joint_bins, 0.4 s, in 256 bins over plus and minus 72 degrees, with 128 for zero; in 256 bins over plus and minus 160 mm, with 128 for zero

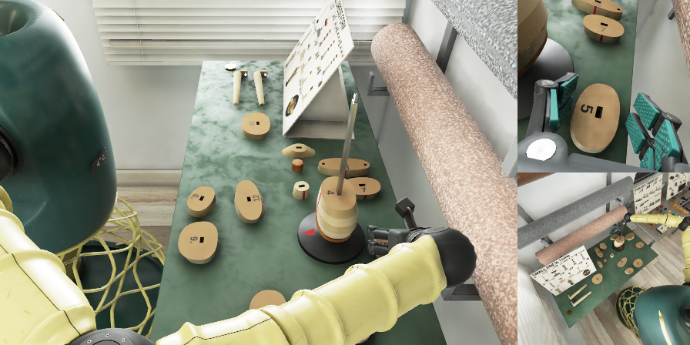R joints 100 34 70 84 146 56 -75, 823 -2 31, -16 71 -69, 98 22 0, 76. Torso joints 404. Base. Camera 678 -607 698, -16 73 -66, 98 22 1

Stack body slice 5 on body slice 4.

128 128 128 128 127 128 128 112 128 128 128 128
